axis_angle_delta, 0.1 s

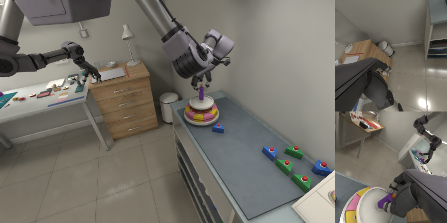R 304 -375 196, 0 0 -100, -52 85 0, 24, tips 15 28 124, 22 66 125, 5 66 125, -11 40 66, -27 38 59. L 167 305 212, -33 4 -94, -94 5 34, 96, tips 15 12 123, 26 -105 124, 5 -106 125, -16 -106 122, -40 -102 103. Base. Camera -419 -599 604, 69 43 -58, 46 -88 -11

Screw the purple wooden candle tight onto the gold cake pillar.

right position: -0.1 -0.1 0.0; rotation: 0.00 0.00 -1.00 0.5; gripper: 1.6; thumb: 0.0 0.5 0.0; index: 0.0 -0.4 0.0; middle: 0.0 -0.5 0.0; ring: 0.0 0.0 0.0; little: 0.0 0.0 0.0
left position: 0.0 0.0 0.0
base: 0.0 0.0 0.0
